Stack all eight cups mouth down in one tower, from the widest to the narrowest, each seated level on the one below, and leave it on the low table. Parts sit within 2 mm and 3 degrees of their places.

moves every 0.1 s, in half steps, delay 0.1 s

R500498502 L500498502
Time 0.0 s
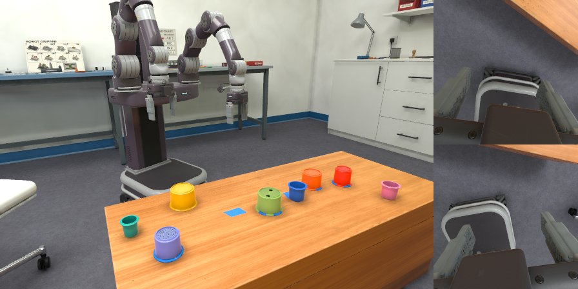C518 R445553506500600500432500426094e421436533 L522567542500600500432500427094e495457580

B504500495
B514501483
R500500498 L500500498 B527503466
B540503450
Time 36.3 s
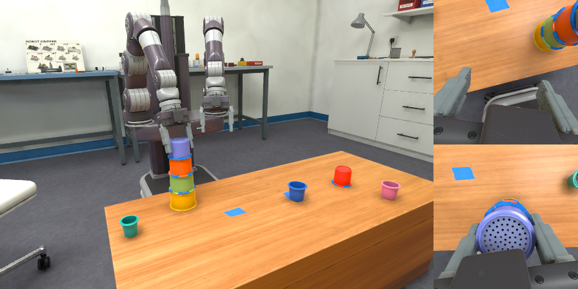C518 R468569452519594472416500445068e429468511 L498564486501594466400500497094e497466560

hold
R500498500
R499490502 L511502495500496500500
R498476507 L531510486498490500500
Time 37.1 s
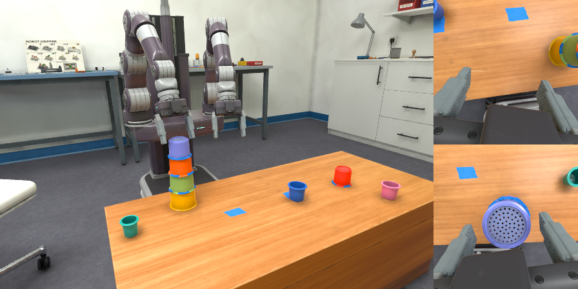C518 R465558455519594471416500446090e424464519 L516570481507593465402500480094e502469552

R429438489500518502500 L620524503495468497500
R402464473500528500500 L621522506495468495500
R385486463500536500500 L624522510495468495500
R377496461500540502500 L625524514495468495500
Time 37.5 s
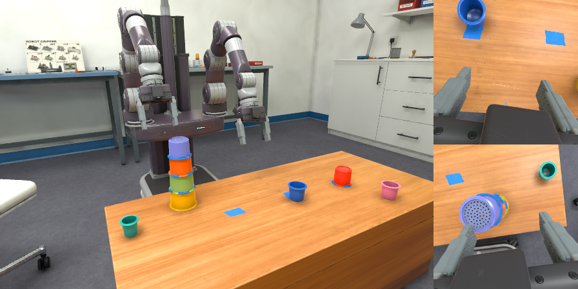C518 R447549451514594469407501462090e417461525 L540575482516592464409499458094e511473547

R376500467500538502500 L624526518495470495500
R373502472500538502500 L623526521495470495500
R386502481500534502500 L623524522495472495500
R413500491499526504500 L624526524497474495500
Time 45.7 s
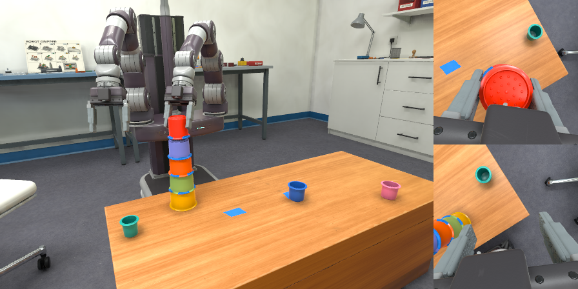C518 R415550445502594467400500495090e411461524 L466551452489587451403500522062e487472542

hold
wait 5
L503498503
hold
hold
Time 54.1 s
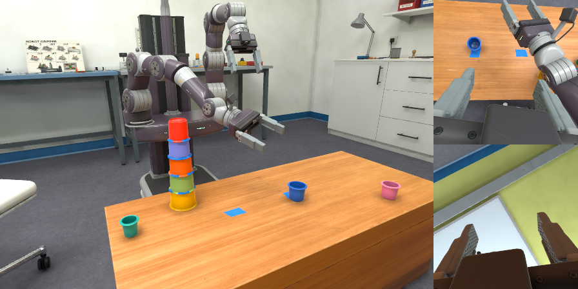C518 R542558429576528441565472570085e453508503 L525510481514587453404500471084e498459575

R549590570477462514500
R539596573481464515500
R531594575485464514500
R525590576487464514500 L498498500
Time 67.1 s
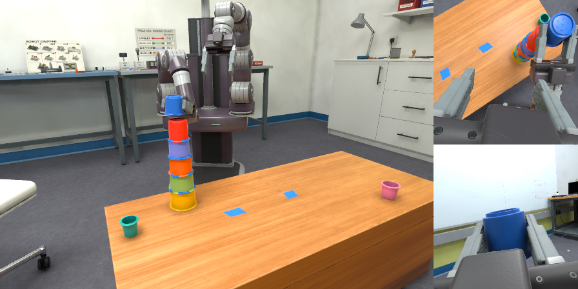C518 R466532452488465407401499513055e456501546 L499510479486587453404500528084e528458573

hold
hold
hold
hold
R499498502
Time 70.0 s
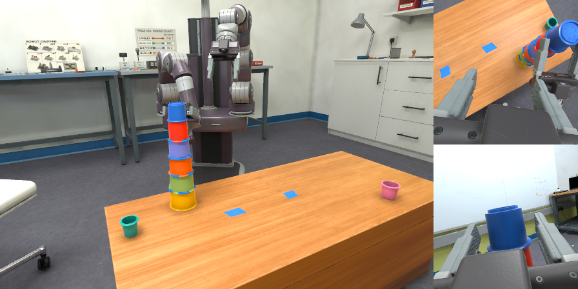C518 R467537460488465407401500512078e457501549 L507520475489586450401495513078e528459571

R523500608498488500500 L580580484487432530500
R516492622500484498500 L581570488484430533500
R494482621500486498500e491454554 L581562488480430536500e503506497
R468474611498490500500e492446535 L579554486475430539500e503508497
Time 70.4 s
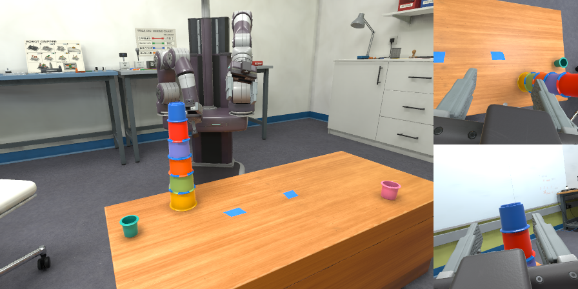C518 R470536483497466406400500503072e456494561 L524536471496579438410470468078e529460569

R451470601e490448525 L579548484471432540500e506512484
R444468595497500513500e482450525 L576544483469436541500e503508489
R439466592501504537500e472448528 L576542483468438543500e511516462
R446468580503508561500e464448528 L578540482464440546500e508512473
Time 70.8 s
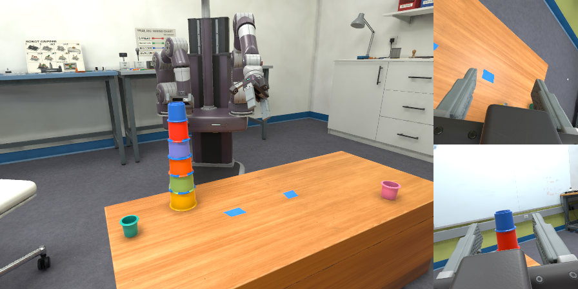C518 R459530504503467406401488501072e452482568 L539546467506565424446438443078e531463564

R463474557502512574500e463456526 L578534482462440547500
R479488532502512580500 L582530483462442547500
R489500513502512580500e469478518 L584524483462442547500
R493512498502510582500e472488513 L588524488462442547500
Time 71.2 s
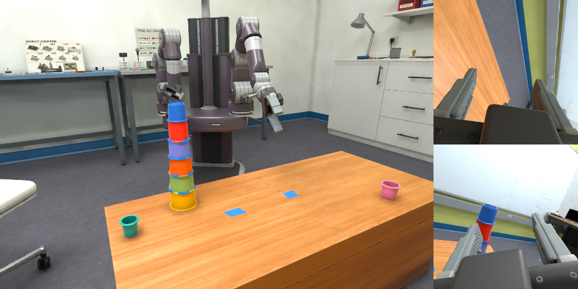C518 R454528512512475404422438506072e445474573 L555552463520549415496414450078e535469553

R499518482502510582500e480492501 L594524495462442545500
R503526470502508582500e487496483 L601524501460442545500
R504534460502506580500e493502473 L607530508460442545500e541534434
R500542451502504580500e493508465 L606540512462442545500e543536435
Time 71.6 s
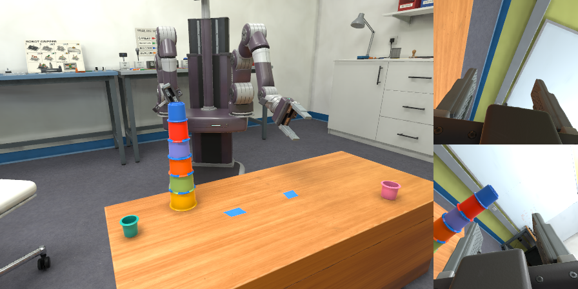C518 R455533506518487403470405508072e442473570 L575558463540536416541411481078e541476543

R497548441502502582500e493512454 L607550514462442547500e543546442
R493558432502502582500e490518445 L605560517463444549500e544556452
R487564425502500582500 L602562520463444549500e546556455
R483570416504498580500 L602566520460444547500
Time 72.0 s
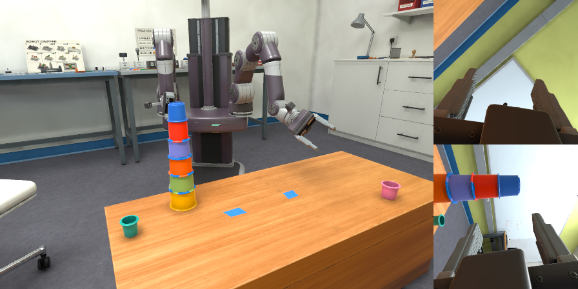C518 R453545492521500402529404506072e440477559 L597570465559534427568431524078e551487532

R479574408505496577500 L605566517458444546500
R474576404504494573500 L606566512455446542500
R463576404505492569500 L603568509453446541500
R456576406504492565500 L600568504452450537500
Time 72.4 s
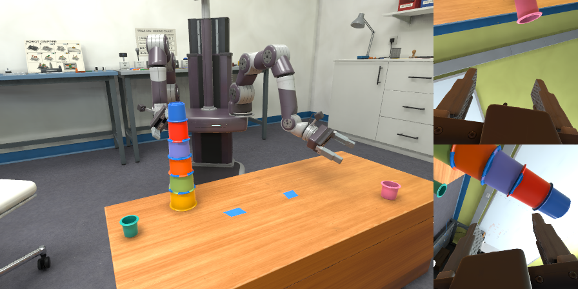C518 R448561472522514404573432507072e435486545 L619584467574535442567468566078e561501525

R453578411505490561500 L595568499453454533500
R451578411504490555500 L581562496463464526500
R453578413505488552500 L562548493479478514500
R458578414505488550500 L540528494491490504500
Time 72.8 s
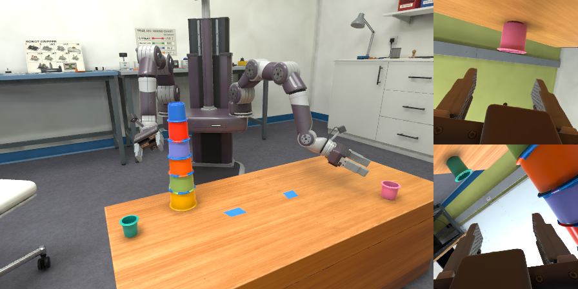C518 R438577453522526406594467512072e428498533 L636598465581536453551498586078e570516520

R462574417504486547500 L516510498
R467572418504486540500
R469572417502488532500
R477564427502492522500
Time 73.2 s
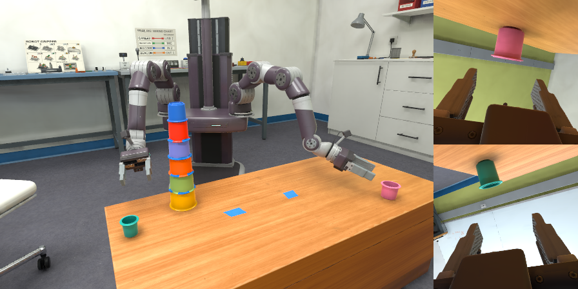C518 R431593435522535409597495522072e424513523 L638599465581536454550500587078e571518520

R490550443
R499526465500500502500
R502510485
hold
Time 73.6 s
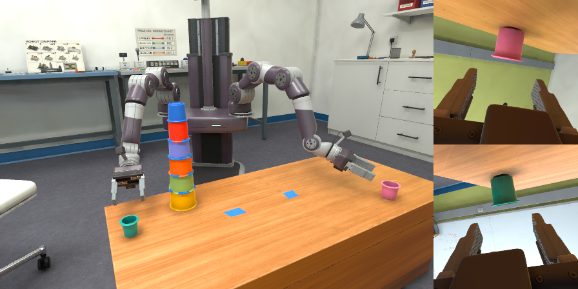C518 R429600426523537410597500524072e423523519 L638599465581536454550500587078e571518520

hold
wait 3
L500496500
L500494500
hold
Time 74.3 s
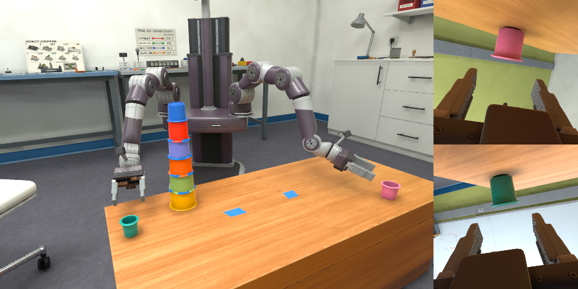C518 R430600426522537410597500524072e423523519 L638599465581536454550500587078e571518520

hold
hold
L518524489
L538548478500498500500
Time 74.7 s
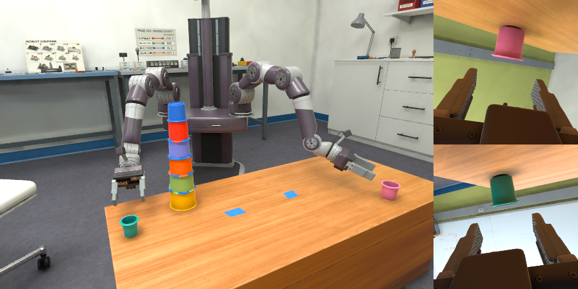C518 R430600426522536410597499524072e423523519 L639600464581536454550500587078e571520520

L547562474
L546554476498500500500
L539542482
L531528486
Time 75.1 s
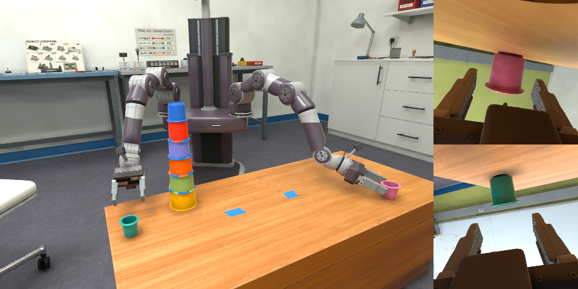C518 R430600426522537410597500524072e423523519 L649613459581536454549500587078e576536518

L522514490
L513506493
L507500496
L503498497
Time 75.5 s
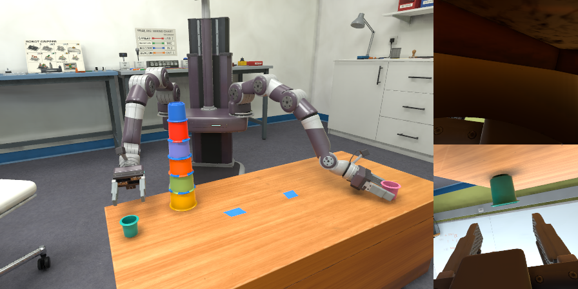C518 R430600426522537410597500524072e423523519 L652615457581536454549500587078e577541518

hold
hold
hold
L499498502500500500463
hold
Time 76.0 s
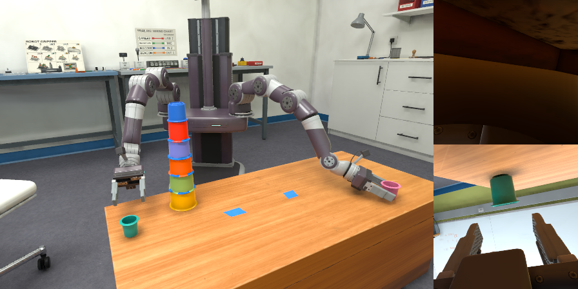C518 R430600426522537410597500524072e423523519 L653615457581536454549500587076e577541518

hold
L500496500
hold
hold
L499486502500500500504
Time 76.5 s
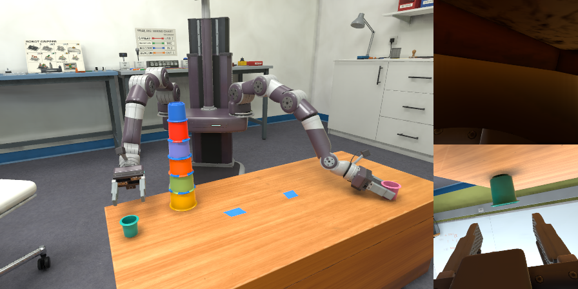C518 R430600426522537410597500524072e423523519 L653615457581536454549500587048e577541518

L499470504
L501446504
L500422502
L502402500
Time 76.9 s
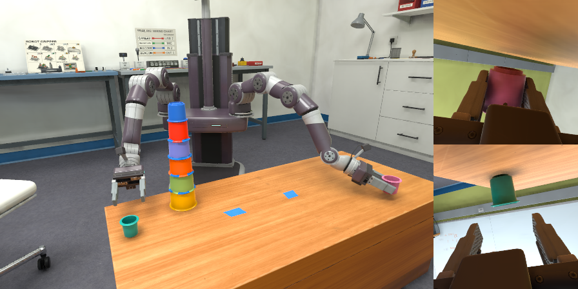C518 R430600426522537410597500524072e423523519 L653606457581536454549500587048e577532519

L502396500
L502418501
L500456502
hold
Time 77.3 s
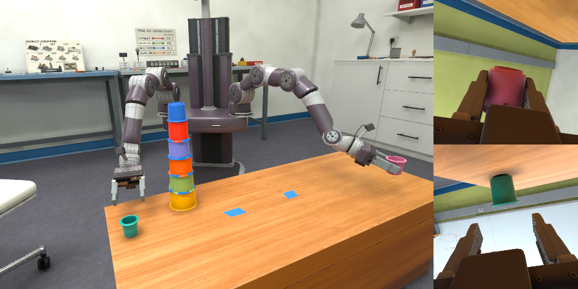C518 R430600426522536410597500524072e423523519 L653590457581536454549500587048e576519521

hold
L488474501505504495500
L472448503511510487500
L443426502526520473500
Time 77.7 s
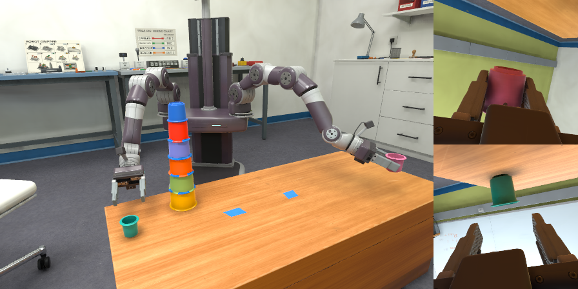C518 R430600426522537410597500524072e423523519 L651585457581534453552495585048e574515522

L417422498541530459500
L400424496549536450500
L392430496548538447500
L387436495547538443500
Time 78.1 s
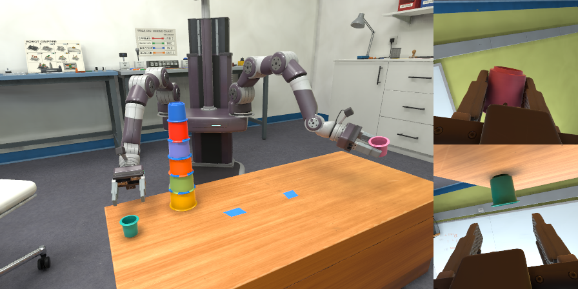C518 R430600426522536410597500524072e423523519 L631571457578524443561452563048e564500524

L386442496545538441500
L384444496543536440500
L380446497540536436500
L379446495537536435500
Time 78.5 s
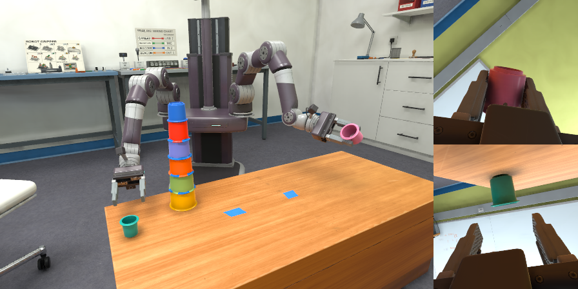C518 R430600426522536410597500524072e423523519 L607559457569512429543414528048e553492528

L379446494535534433500
L380446491532534430500
L380448489527534429500
L379450494523532428500
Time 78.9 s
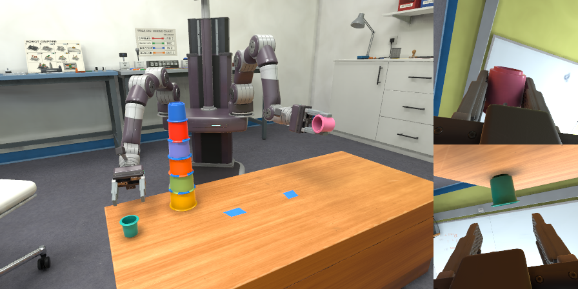C518 R430600426522536410597499524072e423523519 L582549456553500415500400500048e543486531

L376450498519530427500
L370450502514528426500
L367448503510528427500
L365446503507526428500
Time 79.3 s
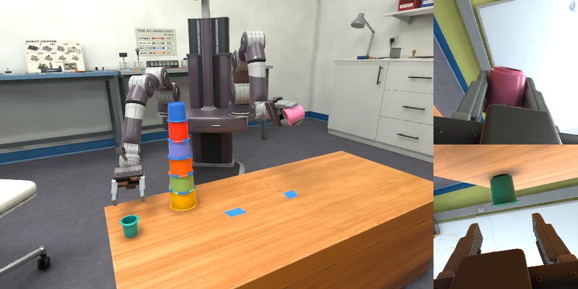C518 R430600426522536410597499524072e423523519 L556539456532487406449414494048e534482535

L367446503502526427500
L369450502497526431500
L372454501492524434500
L370456502488522437500
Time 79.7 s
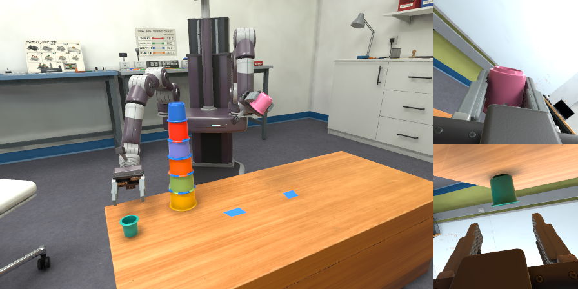C518 R430600426522536410597499524072e423523519 L529529457507476403415448506048e527480539

L370456500485522440500
L370456502482522445500
L372458501481522449500
L373462497484522461500
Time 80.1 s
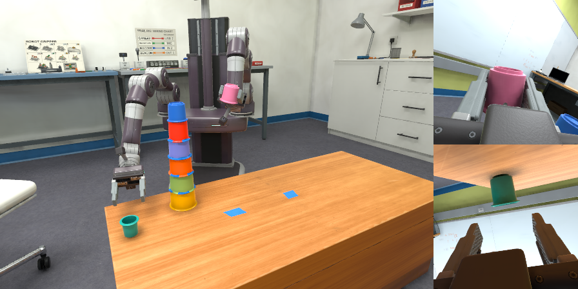C518 R430600426522537410597499524072e423523519 L503521457483467407404486523048e520479541

L376468490487522474500
L385476486493522487500
L395486485497522495500
L412494487500520498500
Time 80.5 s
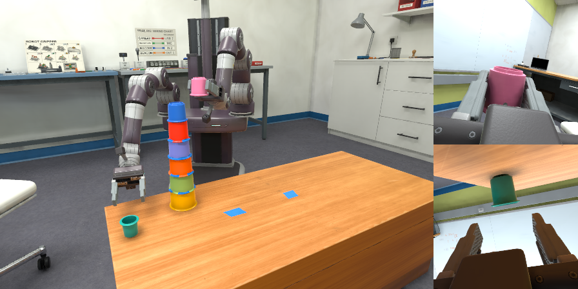C518 R429600426522537410597499524072e423523519 L479516454466464413407499537048e514480539

L430502491500516498500
L447508493500510500500
L461514493500508500500
L474514496
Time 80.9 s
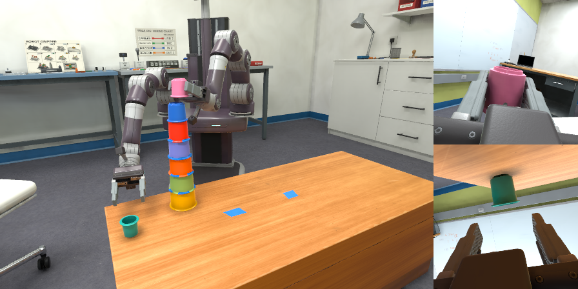C518 R429600426522537410597499524072e423523519 L467518452459464416411499545048e509483536

L487512499
L496508501
hold
hold
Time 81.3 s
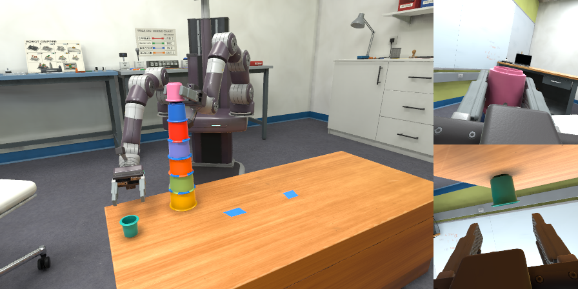C518 R429600426522536410597499524072e423523519 L465520452458464417411500545048e508484535

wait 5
L502502501
L504504501
L504506499
L502504500
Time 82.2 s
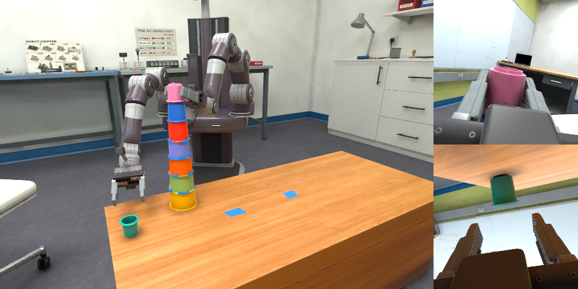C518 R429600426522536410597499524072e423523519 L466521452458464417411500545048e508485534

L502504500
L500504500
L500504502
L500506502
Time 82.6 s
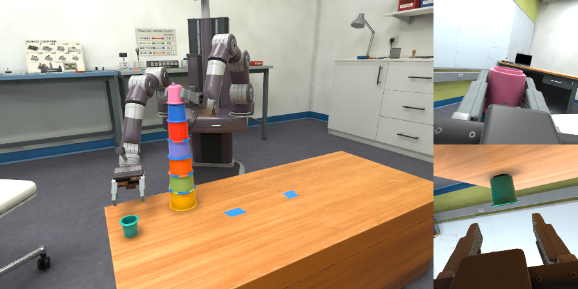C518 R429600426522536410597499524072e423523519 L466522451458464417411499545048e507486534

hold
Le497494486
hold
hold
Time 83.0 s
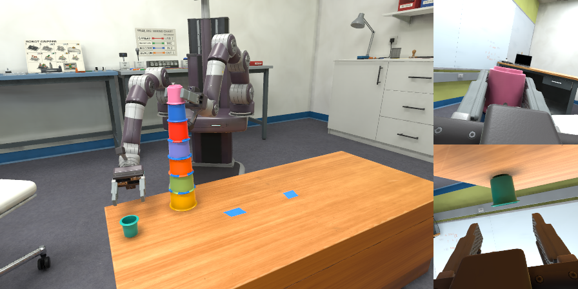C518 R429600426522536410597499524072e423523519 L466522451458464417411499545048e507486533

hold
L500494502
L501486504500500500500
L501484506494500501500
L502494508488500503500
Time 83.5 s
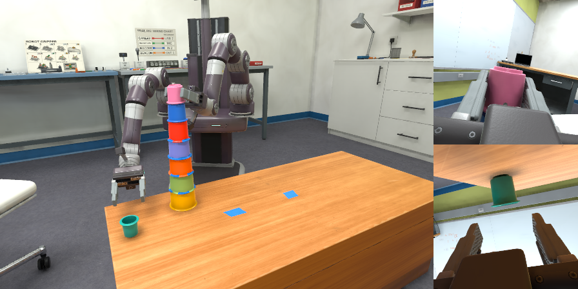C518 R429600426522537410597499524072e423523519 L466520452458463417411499545048e507485534

hold
hold
L500496502
hold
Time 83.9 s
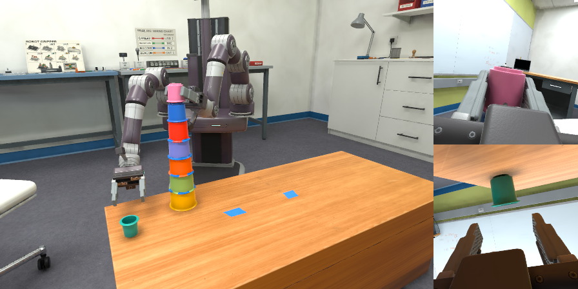C518 R429600426522536410597499524072e423523519 L466520452458459419411500545048e507486532

hold
L500500500
L500502500
L500504500
L500506500
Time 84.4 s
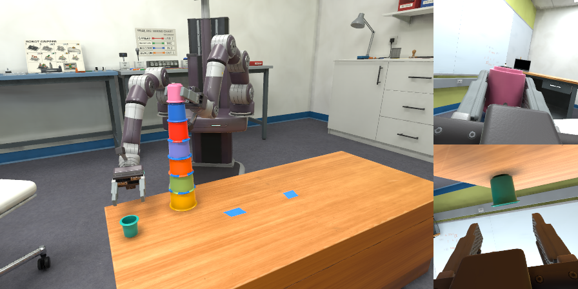C518 R429600426522536410597499524072e423523519 L466521452458459419411500545048e507487532

L500506500
L500506502
hold
L500500502
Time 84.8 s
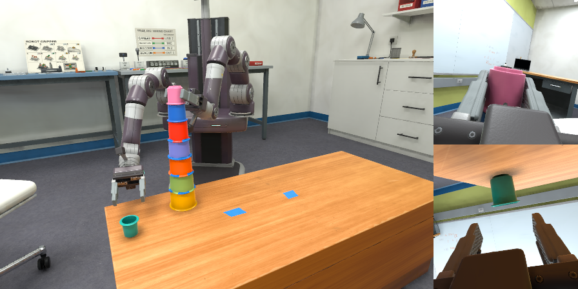C518 R429600426522536410597499524072e423523519 L466523452458459419411500545048e506488531

hold
hold
L500498502500500500523
hold
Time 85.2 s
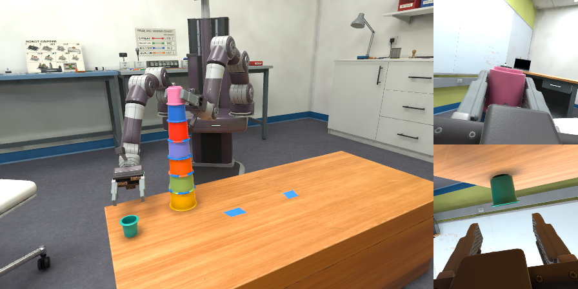C518 R429600426522536410597499524072e423523519 L466523452458459419411500545069e506488531

hold
hold
R505512488 L504500509
R511534468 L512500522
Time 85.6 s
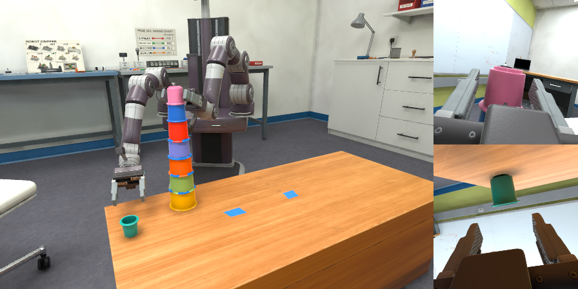C518 R430601425522536410597499524072e423524518 L466523452458459419411500545071e506488531

R515552455498500500500 L520504538
R514554451 L526506555e507488513
R512544456 L546506559498496500523e513486511
R509530463 L574504549498490500500
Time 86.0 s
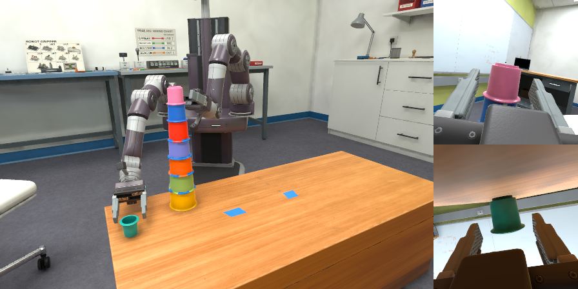C518 R432612416523536410597500524072e425540515 L472524462459460418411501545086e508485534

R508520473 L599508523499482502500
R504510483 L611508489499476502500
R501506489 L614510463498470500500
R503502495 L616510452500468500500
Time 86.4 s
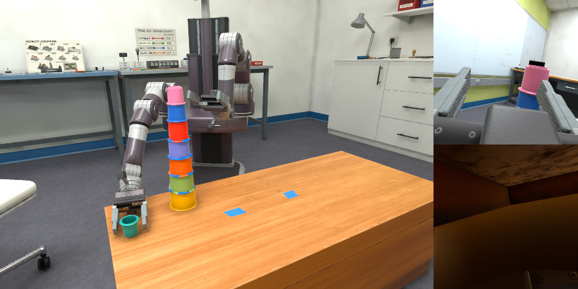C518 R433616411523536409597500524072e426548514 L493526461472459413405500530094e516485533

R501498498500500500463 L618506452500468500500
L621504455500470500500
L621504463500470500500
L624504475500470502500
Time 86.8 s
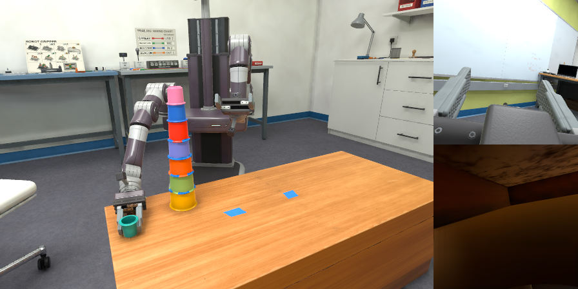C518 R433616411523536410597500524042e426548514 L517528451490459409401501510094e525487528

L610504487500474502500
L585502495500480502500
R500490502500500500504 L553500499500488500500
R500472502 L525498500500494500500
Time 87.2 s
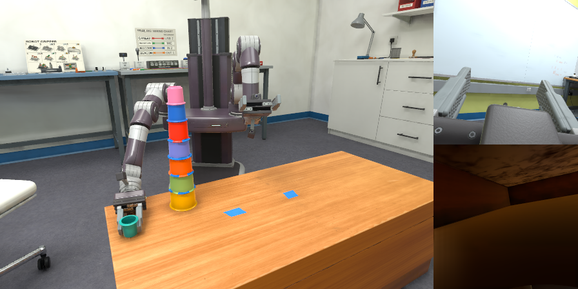C518 R433615411523536410597500524042e426548514 L535528449503459409400500497094e532488527

R500444502 L507498502
R503416503
R503400503
R502396501
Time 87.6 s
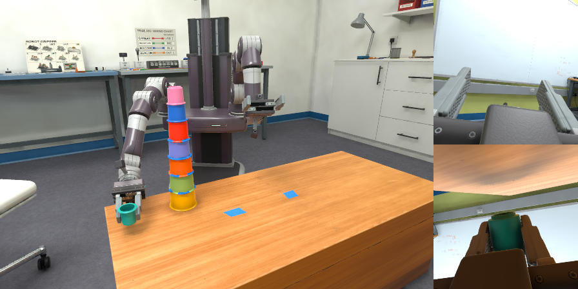C518 R434600411522536409597500524042e427533515 L536528449504459409400500495094e532488527

R502420500
R502458500
hold
hold
